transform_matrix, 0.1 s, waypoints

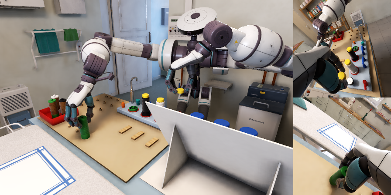R 923 -328 91, 0 0 -100, 96 -26 0, 29, tips 21 33 153, 30 82 154, 6 82 155. L 717 43 214, 0 0 -100, -20 98 0, 23, tips 21 -37 153, 29 -80 154, 6 -81 154. Base. Camera 1444 192 479, -85 -36 -38, -38 92 -2
right matrix: 0.264 0.965 -0.004 0.923 0.965 -0.264 -0.001 -0.328 -0.002 -0.003 -1.000 0.091; gripper: 0.029; thumb: 0.021 0.033 0.153; index: 0.030 0.082 0.154; middle: 0.006 0.082 0.155
left matrix: -0.979 -0.205 -0.004 0.717 -0.205 0.979 -0.002 0.043 0.005 -0.001 -1.000 0.214; gripper: 0.023; thumb: 0.021 -0.037 0.153; index: 0.029 -0.080 0.154; middle: 0.006 -0.081 0.154
base: 0.000 0.000 0.000

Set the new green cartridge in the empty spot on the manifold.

right matrix: 0.256 0.967 0.005 0.923 0.967 -0.256 -0.002 -0.329 -0.001 0.005 -1.000 0.092; gripper: 0.015; thumb: 0.023 0.053 0.148; index: 0.030 0.068 0.150; middle: 0.007 0.075 0.152
left matrix: -0.976 -0.219 -0.001 0.717 -0.219 0.976 -0.002 0.043 0.002 -0.002 -1.000 0.214; gripper: 0.008; thumb: 0.022 -0.048 0.150; index: 0.029 -0.074 0.152; middle: 0.006 -0.076 0.152
base: 0.001 0.000 0.000
